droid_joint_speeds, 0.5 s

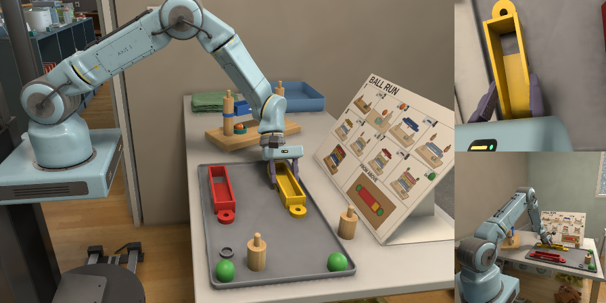R joints 8 55 5 89 139 -57 143, 632 -159 34, 0 -57 -82, -100 -1 1, 49. Torso joints 516. Base. Camera 404 -910 496, 12 89 -44, 99 -13 0

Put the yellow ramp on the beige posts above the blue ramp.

[-0.02, -0.18, 0.04, 0.07, 0.03, -0.06, -0.11, 0.45, 0.000, 0.000, 0.000, 0.000]
